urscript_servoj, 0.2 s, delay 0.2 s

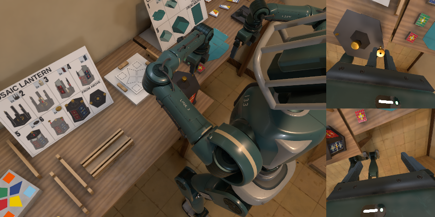R joints 101 74 -89 127 -80 98 -126, 343 -293 233, 0 0 -100, 0 -100 0, 110. L joints 98 0 -98 82 99 -84 91, 423 -82 181, 0 0 -100, 17 -98 0, 20. Torso joints 382. Base. Camera 18 544 1039, 34 -38 -86, -67 -74 6
servoj([1.7672, 1.2924, -1.5495, 2.2240, -1.3989, 1.7037, -2.1976]) # right
rq_move(0) # right
servoj([1.7148, -0.0018, -1.7027, 1.4319, 1.7302, -1.4649, 1.5901]) # left
rq_move(207) # left
set_torso([0.382])
set_base([0.000, 0.000, 0.0000])

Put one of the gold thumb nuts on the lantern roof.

servoj([1.7660, 1.2924, -1.5505, 2.2245, -1.4005, 1.7023, -2.1976]) # right
servoj([1.6988, -0.0028, -1.7383, 1.4384, 1.7190, -1.4267, 1.5942]) # left
rq_move(255) # left
